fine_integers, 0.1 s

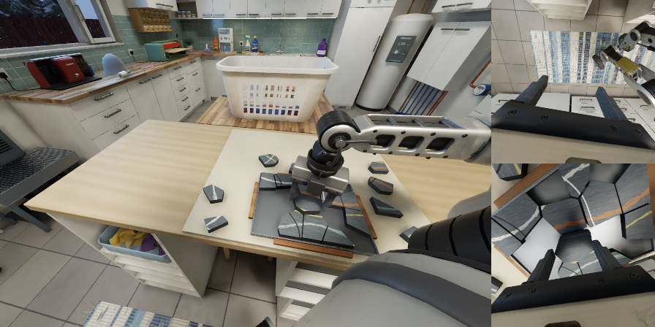R 268 -319 54, 0 -1 -100, -82 -57 0, 72. L 289 341 115, 1 -1 -100, -77 -64 0, 92. Base. Head -29 40. Camera 114 -42 411, 67 -38 -64, -49 -87 0
26809,-31913,5423,27807,-14506,91,7188,28934,34128,11481,28415,-13316,153,9178,0,0,0,-5119,6989

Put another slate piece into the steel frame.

26808,-31913,4323,27804,-14513,102,6015,28931,34123,11484,28415,-13318,153,9178,-1,0,-3,-5112,6989
